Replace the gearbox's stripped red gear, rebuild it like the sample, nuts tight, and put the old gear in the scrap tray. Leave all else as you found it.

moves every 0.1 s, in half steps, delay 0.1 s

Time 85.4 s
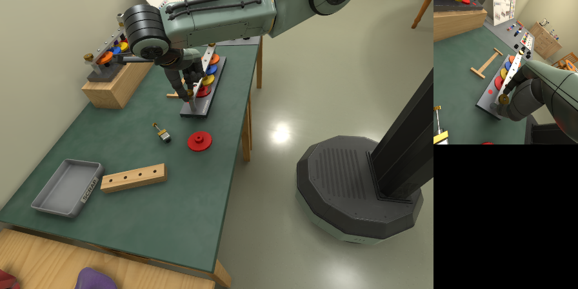C551 R463598380499600500521500598013t519534649i520580650m508552589r487549579e544538372

Rt501502499i501497499
Rt501508498i501492498m500500498r500500498
Rt501514496i502487496m500500496r500500496
Rt501515496i502486496
R500500500500498500500t501515496i502485496m500500496r500500497
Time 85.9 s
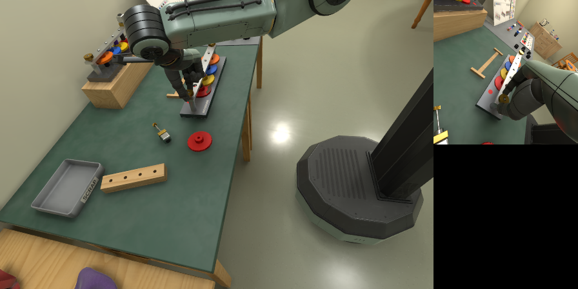C551 R463598380499600500521500598010t519536649i521577650m508552587r487549577e544538372

R500500500500478500500t502515496m500500496r500500497
R500498500500456500500i502486496m500500496r500500497
R502498501500444500500m500500496r500500497
R502500501500440500500m500500496r500501497
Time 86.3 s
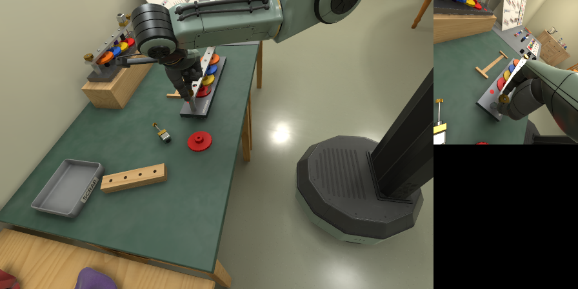C551 R463598380500600500504500600009t520536648i521577650m508553582r487549573e549544373

R500500500499434502500
R500500500499426502500m500500497r500501497
R500500500499422502500
R500500500500424500500m500501498r500501498
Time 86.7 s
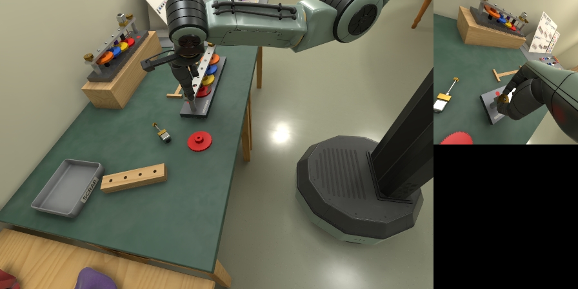C551 R463598381500600499454501589009t520536649i521577650m508553578r487550570e562558378

R498500499500426500500
R498502499499428502500t500515496m500501499r499502499
R499502502499430502500
R499502502499432502500
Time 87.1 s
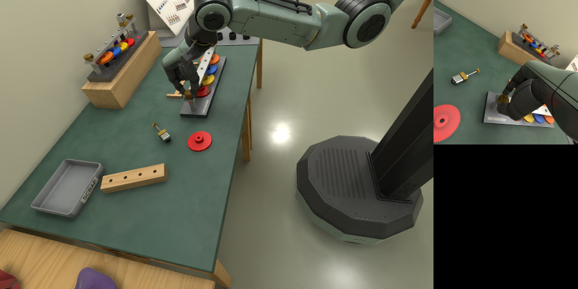C551 R463598381501600500413501549010t520536649i521576650m508554576r486551568e572565385

R497502501499434502500
R498502499497434501500
R500502500498432499500
R499502502498432499500
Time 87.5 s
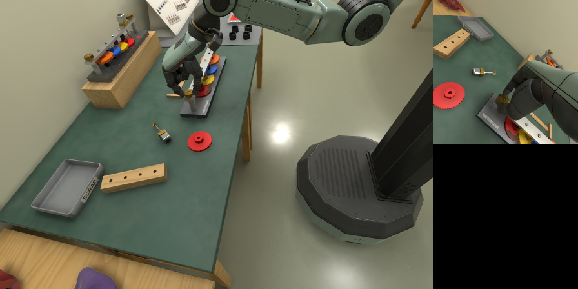C551 R463598381500600500400500499010t520536649i521576650m508554576r486552567e575567391

R497502501498432499500
R497502501498432499500
R499502502498430499500
R499502502498426499500
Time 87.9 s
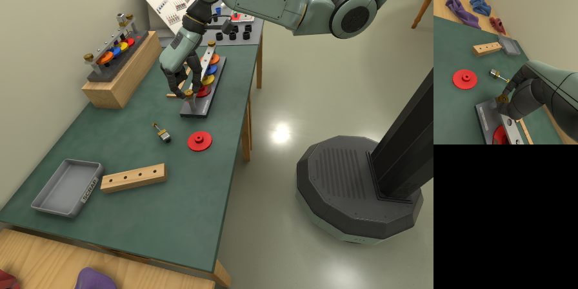C551 R463598381500600501414500449010t520536649i521576650m508554576r486552567e569564397

R497502501499424497500
R498500499499426497500
R500502500499432497500
R500502500499436497500
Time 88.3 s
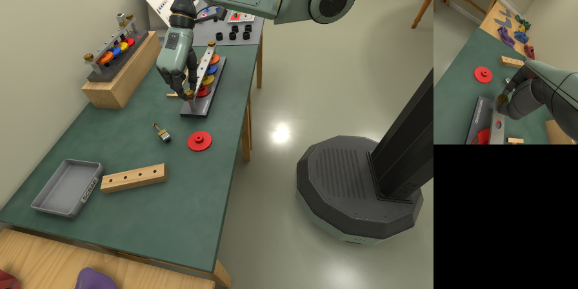C551 R463598381499600501456501410010t521536649i521576650m508554576r486552567e556555401

R500502500499438497500
R500500500499458497500
R500500500499484497500
R500502500499496497500
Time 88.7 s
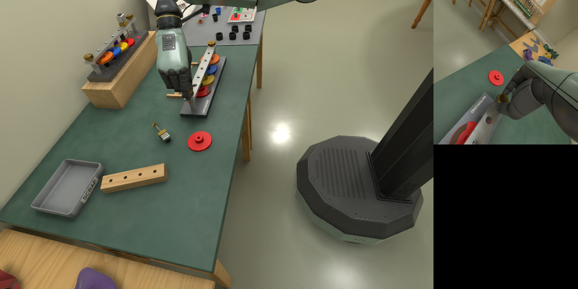C551 R462598381499600501497501400010t521536649i521576650m508554576r486552567e545542403

hold
hold
Rt499514496i502488497
Rt499506499i501495499
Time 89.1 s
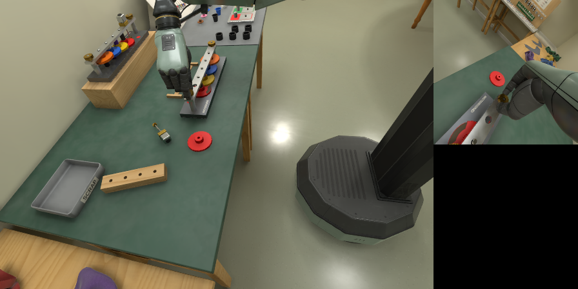C551 R462598381500600500498500400010t521536649i521576650m508554576r486552567e544541403

Rt500499500i500501500
hold
Rt500499500
Ri500501500
Rt500499500
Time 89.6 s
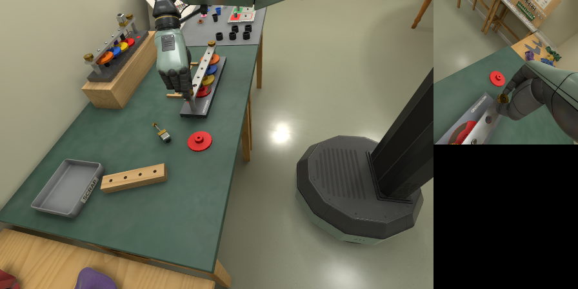C551 R462598381500600500498500400013t521534649i521578650m508554576r486552567e544541403

Rt500498500i499502500
Ri500501500
R500500500500520500500m500499502r500499502
R500500500500546500500t499500500m500499507r500498506
R503500499500558500500m500498509
R503500499500562500500m500500507r501499506
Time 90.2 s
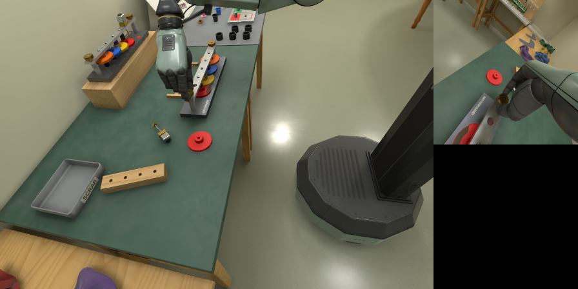C551 R462598381501600500481500402015t521532649i521580650m508553578r486551570e548547403

R500502500500568500500m500500503r501499506
R500502500500574500500i499500500m500500503r501499505
R500500500499574502500m500500503r500499504
R501500498501572503500
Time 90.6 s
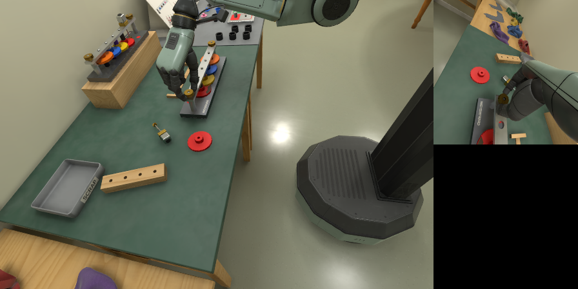C551 R463598381501600500434501425015t520532649i521580650m508552585r487549578e562559400

R501500498502570501500m500500503
R500502500502568501500
R500502500500568500500
R501502498501568498500
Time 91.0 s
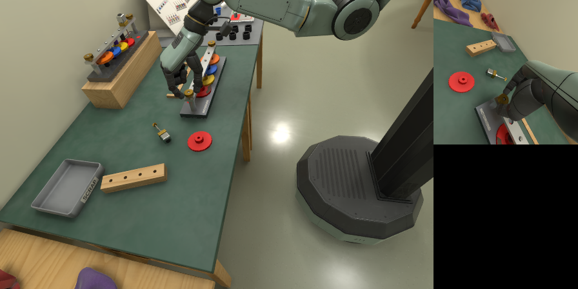C551 R463598381500600499405500470015t520532649i520580650m508552589r487549580e572566395

R501500498503566499500m499501500
R500500500503566499500
R498500499503568499500
R498500499503570499500
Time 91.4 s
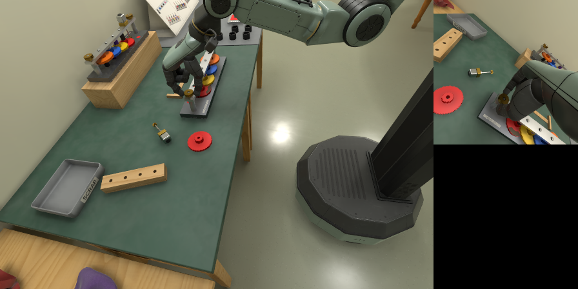C551 R463598381500600498402501522015t520532649i520580650m508552589r487549580e575567389

R498502499501572498500
R498500499501572498500
R501500498502574497500
R501500498502576497500
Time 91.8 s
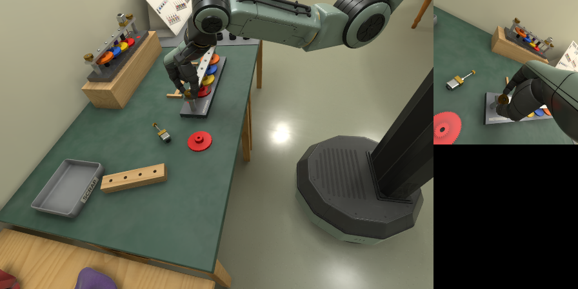C551 R463598381499600498428501570015t520532649i520580650m508552589r487549580e569563382

R498500499501578498500
R498500499501576498500
R501500498502566497500
R501500498502558497500
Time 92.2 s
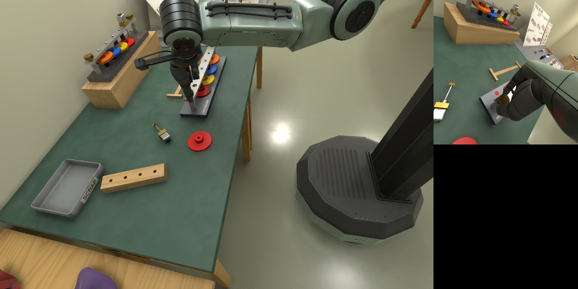C551 R463598381498600498480501598015t520532649i520580650m508553589r487549580e556552375

R500498500499556497500
R502498501499542497500
R500498500
R500498500
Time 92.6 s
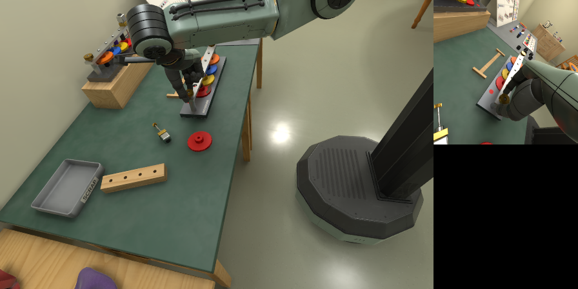C551 R463598380499600499520501598015t520532649i520580650m508553589r487549580e544539373

R500498500500500500500
hold
Rt499502500
R500500500t500505500i501496500
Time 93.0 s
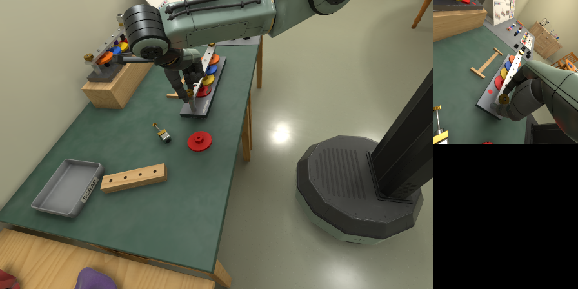C551 R463598380499600500521501598015t520532649i520580650m508553589r487549580e544538372

Rt500506500i501495500
Rt500506500i501495500
Rt500505499i500496499
Rt501510497i501491497m500500497r500500497
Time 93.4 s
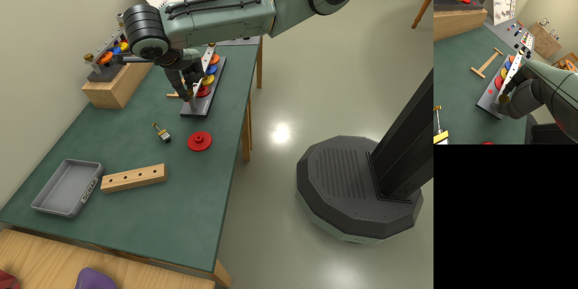C551 R463598380499600500521501598011t520535650i521578651m507553589r487549580e544538372

Rt501516495i502485495m501500496r500500496
R500500500500484500500
R500500500500460500500t501517495i502485496m500500496r500500497
R502498501500448500500t501516495m500500496r500500497
R502498501500444500500m500500496r500500497
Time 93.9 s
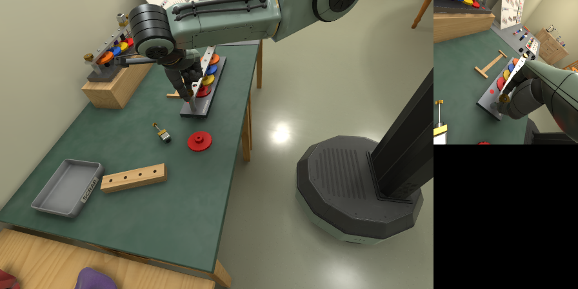C551 R463598380500600499507501600009t520537649i521577650m508553585r487549575e548543373

R502500501499436502500m500500496r500501497
R500498500499426502500m500500496r500501497
R502498501501422503500
R502500501501422503500m500500497r500501497
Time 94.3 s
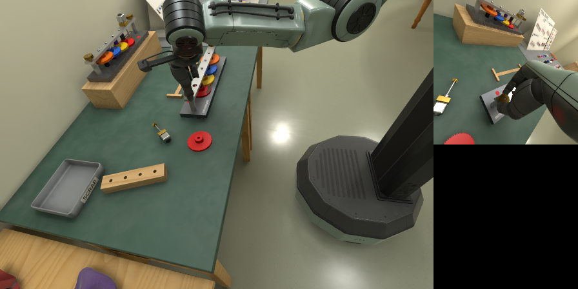C551 R463598380500600499458501591009t520537649i521577650m508553580r487550571e561557377

R499500502499424502500
R499500502499428502500m500501498r500501498
R499498502499430502500
R499498502500430500500
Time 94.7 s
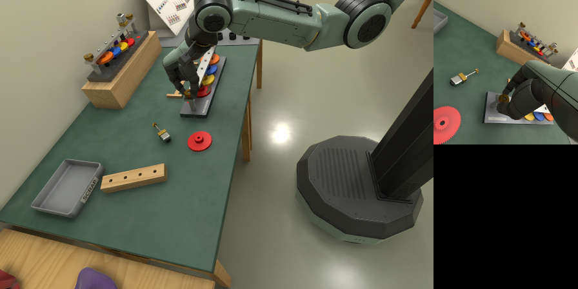C551 R463598381500600500415500552010t521536649i521577650m508553577r487551568e572565384

R499500502497430501500
R497500501497432501500
R497500501497434501500
R497500501498432499500
